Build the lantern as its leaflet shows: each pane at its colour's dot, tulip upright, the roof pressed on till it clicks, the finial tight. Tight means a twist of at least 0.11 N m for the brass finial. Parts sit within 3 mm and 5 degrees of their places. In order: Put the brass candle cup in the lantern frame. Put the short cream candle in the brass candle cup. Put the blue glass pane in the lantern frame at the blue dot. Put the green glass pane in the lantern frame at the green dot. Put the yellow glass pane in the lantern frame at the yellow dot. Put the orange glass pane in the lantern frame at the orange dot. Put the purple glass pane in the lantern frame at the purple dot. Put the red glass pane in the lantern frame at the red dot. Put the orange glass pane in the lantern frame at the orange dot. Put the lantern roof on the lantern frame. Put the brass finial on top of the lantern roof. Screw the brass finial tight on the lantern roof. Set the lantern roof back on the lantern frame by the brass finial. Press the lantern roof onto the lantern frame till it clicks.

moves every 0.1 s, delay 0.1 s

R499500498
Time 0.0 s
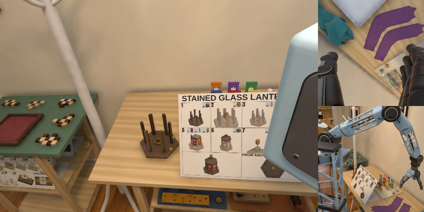C536 R687587423500600500420500440153t500408676i530590678m500590678r470590678e666424349

Ri500503499r500503499
Ri500513494r500513494
R500500498i500520490r500520490
Ri500528483r500528483
Ri500522485r500522485
Ri500512491r500512491
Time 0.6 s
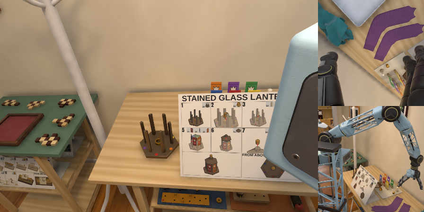C536 R687587423500600500420500440153t500407676i530611668m500590678r470611668e666424349

Ri500506495r500506495
Ri500503497r500503497
hold
R495502498500497500500t500504500m500497500
R487506498500494500500t500507500m500493500
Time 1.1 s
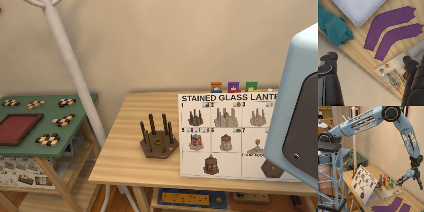C536 R687587423500600500420500440153t500407676i530622660m500590678r470622660e666424349

R475512498501488500500t500510500m500490500
R466516498501483500500t500510500m500490500
R458520498500479500500t500510499m500490499
R452521500500477499500t500508499m500490499
R448523501500476499500t500507500m500490500
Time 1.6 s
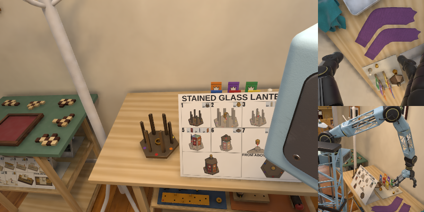C536 R672594423500600500439500421129t500422676i530621660m500574678r470621660e664426354

R446523501500475500500t500506500m500490500
R447524500500475500500t500507500m500489500
R449524500501475500500t500508500m500488500
R449526499501475500500t500508500m500488500
R450526500501475500500t500508500m500488500
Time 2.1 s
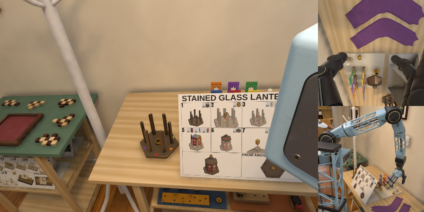C536 R646606425500600500479500402103t500432676i530621660m500558678r470621660e654430367

R450526500500475500500t500508500m500489500
R449526501500475499500t500509500m500489500e476531531
R448526500501475499500t500509499m500489500e474531530
R447526500501475500500t500510500m500488500e474531528
R447525499500475500500t500509500m500488500e476533525
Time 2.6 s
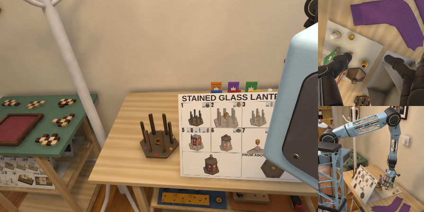C536 R620619426500600501523501403075t500443676i530621660m500541678r470621660e638439383

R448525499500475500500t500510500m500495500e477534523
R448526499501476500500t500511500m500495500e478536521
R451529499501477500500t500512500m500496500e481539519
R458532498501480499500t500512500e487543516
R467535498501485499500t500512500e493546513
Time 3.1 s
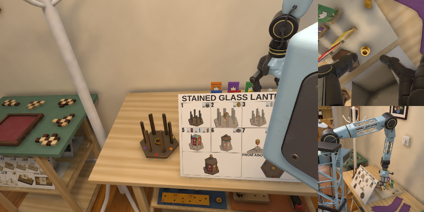C536 R595633427499600500562500421050t500458676i530621660m500531678r470621660e619450396

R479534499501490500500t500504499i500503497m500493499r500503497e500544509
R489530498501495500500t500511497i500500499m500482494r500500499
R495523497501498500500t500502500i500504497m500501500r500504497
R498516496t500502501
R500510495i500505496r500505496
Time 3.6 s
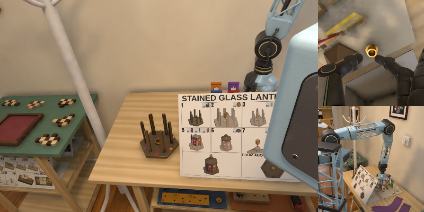C536 R587647428499600500572500430030t500469675i530620662m500522676r470620662e610464402

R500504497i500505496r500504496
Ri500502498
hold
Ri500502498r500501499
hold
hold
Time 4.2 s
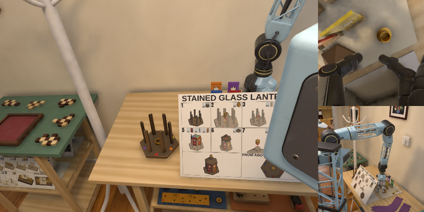C536 R587649428499600500571501430038t500468676i530623659m500529678r470625657e609466402

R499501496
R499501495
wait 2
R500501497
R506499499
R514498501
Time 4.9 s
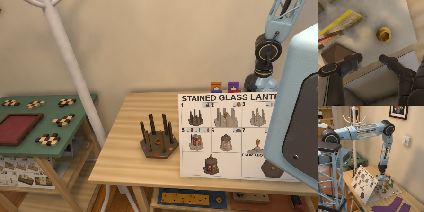C536 R587649427499600500571501430038t500468676i530623659m500529678r470625657e608466402

R522497502
R526497502
R524498503
R520500502
R513503500
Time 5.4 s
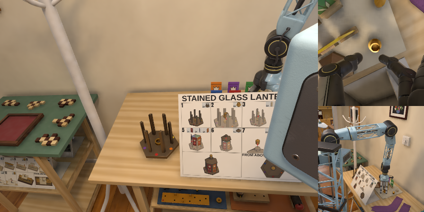C536 R598647430499600500571501430038t500468676i530623659m500529678r470625657e620466399

R506505499
R501505499
hold
hold
hold
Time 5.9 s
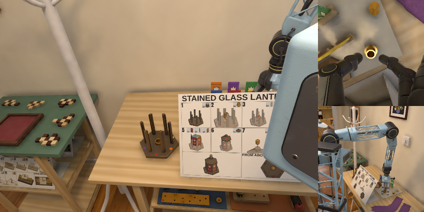C536 R602648431499600500571501430038t500468676i530623659m500529678r470625657e625468397

R498506497
R498512496
R498515496
R498514497t500503499i500502498m500499500
R499512497t500506499m500496500
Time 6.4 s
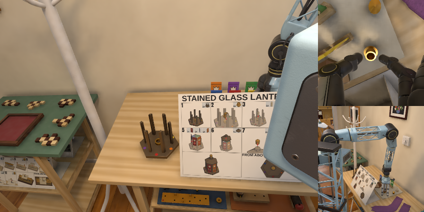C536 R601653430499600500571501430038t500468676i530623659m500529678r470625657e624471398

R499509497t500506500
R500504497m500496500
R499502497t500504500m500496500
Rt500505500m500496500
Rt500505500m500496500
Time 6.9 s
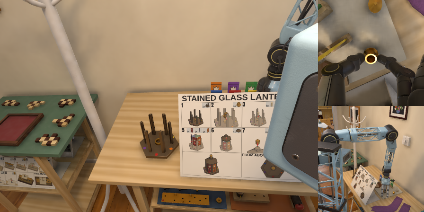C536 R601656430499600500571501430026t500474676i530622659m500524678r470625657e623474399

Rt500501500m500499500
Rt500503499i500501499m500494498r500498502
Rt500505497i500498502m500490496r500493506
R498496497501499500500i500493505r500493506
R497488497t500506498i500492506m500492498r500492506
R489479498501497500500t500505499i500493505m500494499r500492506
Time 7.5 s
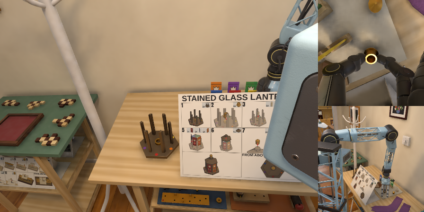C536 R601655430499600500572501430023t500476675i530618663m500522677r470620661e623474399

R477473497501494500500t500504499i500499501r500492506
R464472497500491499500i500504497m500494498r500492505
R455475498500488499500t500503499r500493504
R449478497500487500500i500505496m500495498r500496502
R448479496501486501500i500505496r500500501
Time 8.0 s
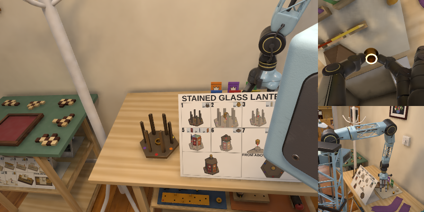C536 R589643430499600501579501439023t500476676i530610669m500523678r470608669e616463400

R448478496501486500500i500506496r500502499e486496503
R448479495501486500500t500502500r500502499e485497503
R448478495501486500500i500506496m500495499e489498502
R450478493500486501500r500502498e492499501
R450478492500486501500t500503499e493500501
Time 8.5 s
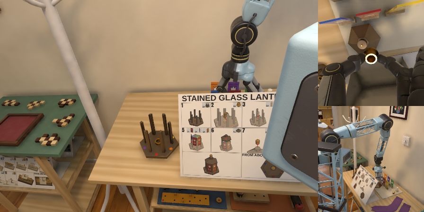C536 R562631430498600502592502461024t500476676i530614666m500523678r470609669e601454402

R449478492500486501500r500502499
R448478491500486500500
R450477490500487500500
R450476488501486501500
R450477486501486501500
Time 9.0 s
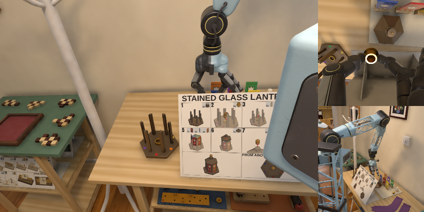C536 R537620427497600501599503484024t500476676i530616664m500523678r470611668e590448402

R450478485500486501500
R451478485500487501500
R452477483500487501500
R452477481500486500500
R450477479500486500500
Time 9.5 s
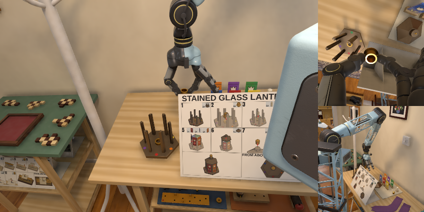C536 R512608421496600500600504509024t500476676i530616664m500523678r470611668e578443401

R451477479500486501500
R453484480500487501500
R456496482499488501500
R466516486499490500500
R482537492
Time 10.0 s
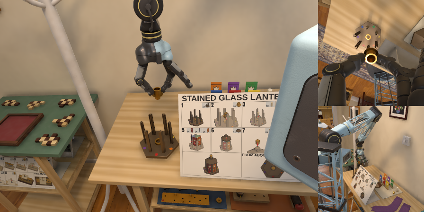C536 R488599412495600499595505532024t500476676i530616664m500523678r470611668e566442400

R495552497
R501557498501500501500
R502557497
R502556497
R502553497
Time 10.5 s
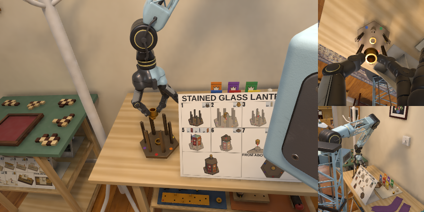C536 R483623410495600498593505537024t500476676i530616664m500523678r470611668e556462403

R502548497
R502540498
R501532498
R500524498
R500517498
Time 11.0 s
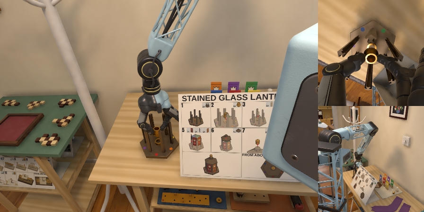C536 R484645410495600498593506537024t500476676i530616664m500523678r470611668e551480404

R500510498
hold
hold
hold
R500501498
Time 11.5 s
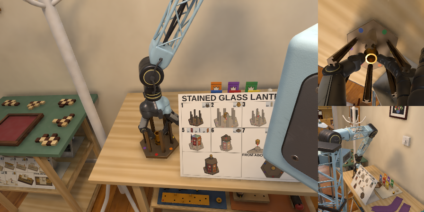C536 R484650410495600498593506537024t500476676i530616664m500523678r470611668e550484404

R500502498
R500504498
R499505498
R499505498501501499500
R500504498
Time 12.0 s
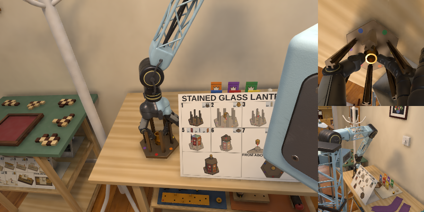C536 R484652410495600498593506537024t500476676i530616664m500523678r470611668e550485404

R500503497
hold
R500501498
hold
hold
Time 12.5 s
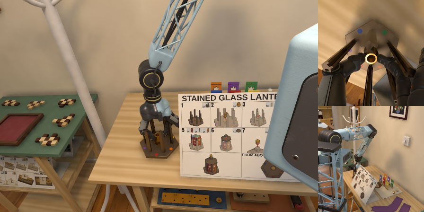C536 R484653410496600499593505536024t500476676i530616664m500523678r470611668e548486403

Rt500502500m500496499r500501499
R500501498t500501500m500499500r500500499
Rt500499500m500501500r500500501
R499501498
Rt500499500m500501500r500498501
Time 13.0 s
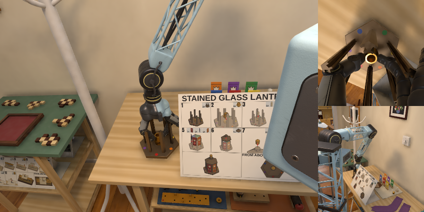C536 R484653410496600499593505536025t500475676i530616664m500523679r470611667e548486403

Rt500499500m500501500r500499501
Rt500497500m500503500
Rt500495500i500503498m500504500r500505497
Ri500506495r500509493
Ri500507493r500509492
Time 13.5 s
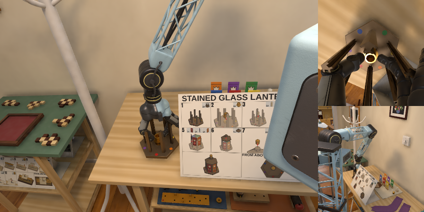C536 R484653410495600499593505536031t500472676i530617664m500526679r470614666e549486403

Ri500508493r500508493
Ri500507493r500507494
Ri500507493r500507493
R500501498i500503497r500507494
Rr500502497
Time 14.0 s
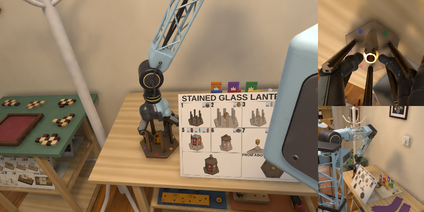C536 R483653410495600499593505536036t500469676i530624658m500528679r470624657e548486403

Rr500500501
Rr500498502
hold
R500496498i500504496
R501486498
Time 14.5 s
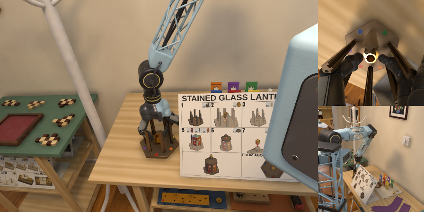C536 R483653410495600499593505536036t500469676i530623658m500528679r470625656e548486403

R501474498
R500462498i500503497
R500453498
R500446498
R507450506t500502499m500498499
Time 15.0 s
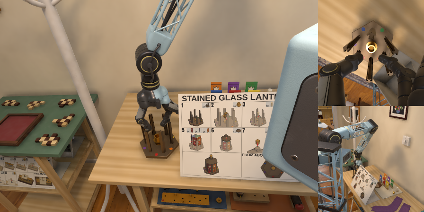C536 R484636410495600500593505536036t500469676i530623658m500528679r470625657e551473404

R517461520500498499500
R528478534m500498500
R533491541499498498500t500501500
R535499544500498498500
R535502543500497499500
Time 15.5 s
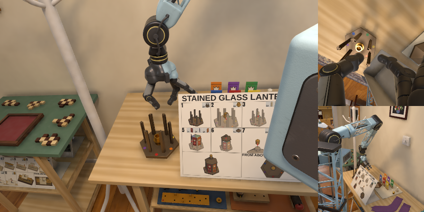C536 R495621425497600499592503538032t500471676i530623658m500526678r470625657e565461405

R537502541501497499500
R540502540501498499500
R542502539501498499500
R543503536501498498500
R544503535501498498500
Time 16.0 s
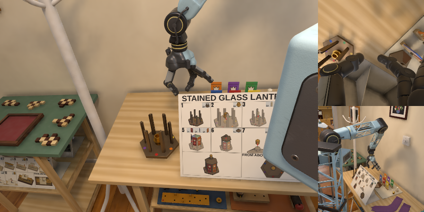C536 R516622446499600499590501543031t500471676i530623658m500526678r470625657e583466406

R546502534501497499500
R548502531501497499500
R550502527502498499500
R551502524502498498500e528515497
R551500521502497498500
